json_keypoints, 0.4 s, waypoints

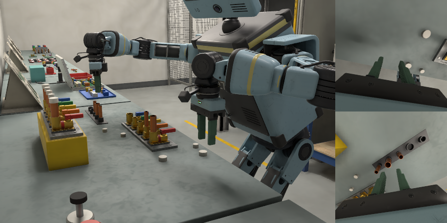R 566 -345 136, -1 0 -100, -33 -94 0, 30. L 406 315 91, 0 0 -100, 2 -100 0, 44. Base. Camera 877 1118 408, -39 -89 -25, -91 40 -1
{"right": {"points": [566.9, -345.5, 255.7, 574.1, -321.8, 135.6, 557.6, -369.0, 135.8]}, "left": {"points": [405.2, 316.0, 210.5, 406.1, 283.7, 90.7, 405.1, 347.2, 90.4]}, "base": [0.0, 0.0, 0.000]}

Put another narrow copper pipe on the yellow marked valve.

{"right": {"points": [577.7, -391.7, 232.9, 585.2, -368.6, 112.8, 568.6, -415.7, 113.0]}, "left": {"points": [405.4, 315.9, 210.3, 406.3, 283.6, 90.5, 405.2, 347.2, 90.2]}, "base": [-0.1, 0.1, 0.000]}
